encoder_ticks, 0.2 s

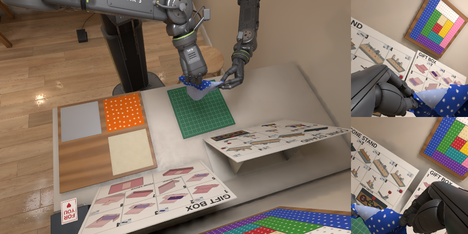R joints 130 23 -118 104 83 -61 104, 550 -21 1172, 8 25 -97, 96 -27 1, 0, tips 12 44 101, 17 32 101, 2 42 105, -10 38 102, -23 40 92. L joints 75 53 -85 97 138 -16 18, 577 72 1095, -12 -95 -30, -99 12 0, 0, tips 12 -38 104, 18 -42 105, 3 -39 106, -10 -38 102, -23 -40 92. Torso joints 767. Base. Camera 766 -301 1633, -29 28 -91, 57 82 6
3525,2304,711,3230,2988,1352,3236,0,12,44,101,17,32,101,2,42,105,-10,38,102,-23,40,92,2896,2646,1084,3153,3621,1865,2257,0,12,-38,104,18,-42,105,3,-39,106,-10,-38,102,-23,-40,92,767,0,0,2048

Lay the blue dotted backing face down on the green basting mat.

3514,2328,707,3261,2948,1379,3294,0,20,76,74,14,15,90,4,27,97,-10,38,102,-23,41,92,2981,2649,1033,3137,3576,1794,2290,0,20,-80,72,14,-14,89,5,-25,96,-10,-38,102,-23,-40,92,767,0,0,2048
